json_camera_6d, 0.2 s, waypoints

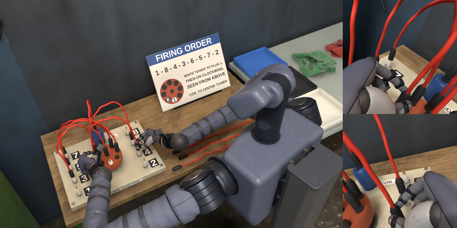R -146 137 1471, -76 55 36, -21 -72 66, 4, tips 17 35 123, 16 61 126, 7 46 62, -10 44 55, -22 42 51. L -326 173 1410, 15 -16 98, 99 7 -13, 3, tips 18 -35 124, 22 -62 127, 7 -46 62, -10 -43 56, -23 -42 51. Base. Camera 1218, -6 -71 -70
{"right": {"position": [-0.146, 0.137, 1.471], "rotation": [-0.619, -0.430, -0.657, -0.206, -0.719, 0.664], "gripper": 0.004, "thumb": [0.017, 0.035, 0.123], "index": [0.016, 0.061, 0.126], "middle": [0.007, 0.046, 0.062], "ring": [-0.010, 0.044, 0.055], "little": [-0.022, 0.042, 0.051]}, "left": {"position": [-0.326, 0.173, 1.410], "rotation": [0.049, -0.984, -0.172, 0.988, 0.072, -0.135], "gripper": 0.003, "thumb": [0.018, -0.035, 0.124], "index": [0.022, -0.062, 0.127], "middle": [0.007, -0.046, 0.062], "ring": [-0.010, -0.043, 0.056], "little": [-0.023, -0.042, 0.051]}, "base": [0.000, 0.000, 0.000]}

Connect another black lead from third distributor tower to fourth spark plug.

{"right": {"position": [-0.138, 0.133, 1.468], "rotation": [-0.624, -0.428, -0.654, -0.209, -0.715, 0.667], "gripper": 0.006, "thumb": [0.017, 0.033, 0.123], "index": [0.015, 0.063, 0.125], "middle": [0.007, 0.046, 0.062], "ring": [-0.010, 0.044, 0.055], "little": [-0.021, 0.042, 0.051]}, "left": {"position": [-0.327, 0.174, 1.399], "rotation": [0.052, -0.984, -0.168, 0.987, 0.076, -0.140], "gripper": 0.005, "thumb": [0.016, -0.034, 0.123], "index": [0.016, -0.064, 0.126], "middle": [0.007, -0.046, 0.062], "ring": [-0.010, -0.043, 0.056], "little": [-0.022, -0.042, 0.051]}, "base": [0.000, 0.000, 0.000]}
